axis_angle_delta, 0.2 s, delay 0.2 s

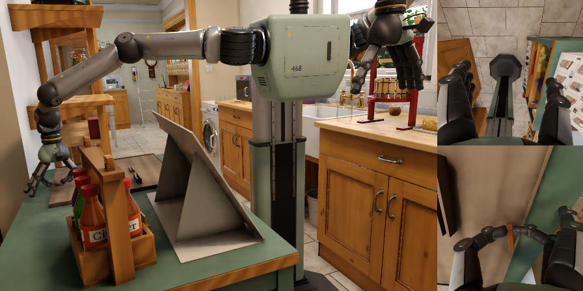R -55 -835 875, 1 0 -100, 41 -91 0, 6, tips 0 -13 128, 23 86 141, 0 11 130, -23 92 138. L 484 -42 1175, 0 0 -100, 0 -100 0, 126, tips 0 76 145, 23 -74 147, 0 -74 147, -23 -74 147. Base. Camera 1075 -607 1227, -93 27 -23, 29 96 -5

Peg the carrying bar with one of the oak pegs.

right position: 0.0 0.0 1.5; rotation: 0.87 -0.49 -0.05 0.1; gripper: 0.0; thumb: 0.0 0.2 -0.1; index: 0.0 -0.3 0.2; middle: 0.0 -0.4 -0.2; ring: 0.0 0.0 0.0
left position: 0.0 0.0 0.0
base: 0.0 0.0 0.0
